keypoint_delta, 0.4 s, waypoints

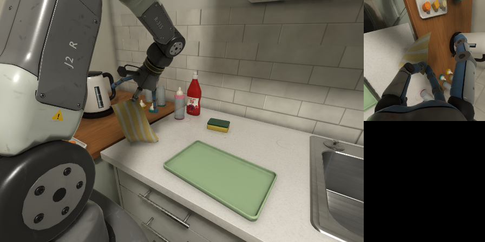R -155 191 572, -54 80 28, 13 -24 96, 0, tips 0 -4 123, 75 0 122, 0 7 125, -83 0 119. Camera 384, 1 43 90, 100 -2 0

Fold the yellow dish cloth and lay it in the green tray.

R473461497479492452476497462t500518487i500500500m500472479r498500498
